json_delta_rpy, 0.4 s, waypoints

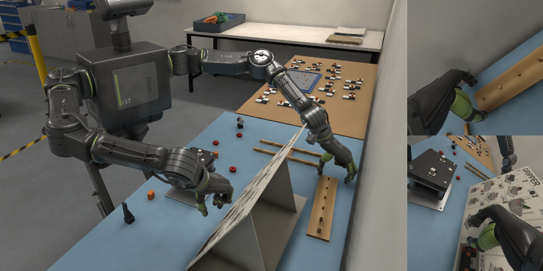R 575 -47 103, 0 0 -100, -10 99 0, 31, tips 15 24 125, 24 70 125, 6 69 125, -10 40 66, -21 39 59. L 653 431 24, 0 0 -100, -91 -41 0, 71, tips 15 -2 124, 24 -88 125, 6 -87 125, -10 -41 64, -21 -39 59. Base. Camera 1053 -429 673, -69 52 -50, 61 79 -2

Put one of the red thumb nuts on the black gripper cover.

{"right": {"position": {"x": -0.3, "y": -0.1, "z": 0.2}, "thumb": {"thumb_x": 0.1, "thumb_y": 0.1, "thumb_z": 0.0}, "index": {"index_x": 0.0, "index_y": -0.1, "index_z": 0.0}, "ring": {"ring_x": 0.0, "ring_y": 0.0, "ring_z": 0.1}, "little": {"little_x": 0.2, "little_y": 0.0, "little_z": 0.0}}, "left": {"position": {"x": -2.8, "y": 8.5, "z": 9.0}, "rotation": {"roll": 0.0, "pitch": -0.1, "yaw": 0.0}, "grip": 0.70, "thumb": {"thumb_x": 0.0, "thumb_y": -3.5, "thumb_z": 0.0}, "index": {"index_x": 0.2, "index_y": 0.1, "index_z": 0.1}, "middle": {"middle_x": 0.0, "middle_y": -0.6, "middle_z": 0.0}, "ring": {"ring_x": 0.0, "ring_y": 1.1, "ring_z": 2.1}, "little": {"little_x": 0.3, "little_y": -0.2, "little_z": 0.7}}, "base": {"forward": 0.0, "left": -0.2, "turn_left": 0.0}}
